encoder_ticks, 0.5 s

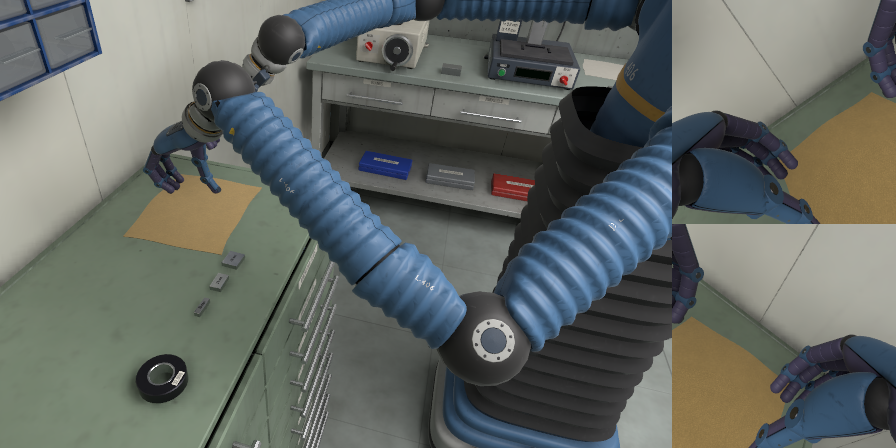R joints 85 8 -89 76 -128 66 -103, 845 216 226, 0 20 -98, 100 4 0, 58, tips 14 5 144, 23 78 142, 6 78 142, -10 79 137. L joints 46 41 -27 93 47 -79 30, 838 367 226, 1 -19 -98, -100 -4 0, 57, tips 15 -5 144, 23 -77 142, 6 -78 143, -10 -79 137. Torso joints 454. Camera 428 1007 702, 18 -77 -61, -96 -26 5
3013,2135,1034,2911,595,2796,881,58,14,5,144,23,78,142,6,78,142,-10,79,137,2569,2512,1738,3109,2581,1144,2392,57,15,-5,144,23,-77,142,6,-78,143,-10,-79,137,454

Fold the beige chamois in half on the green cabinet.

3003,2126,1028,2883,592,2776,870,58,14,4,144,23,78,142,6,78,142,-10,79,137,2567,2502,1732,3084,2574,1165,2380,57,15,-5,144,23,-78,142,6,-78,143,-10,-79,137,454
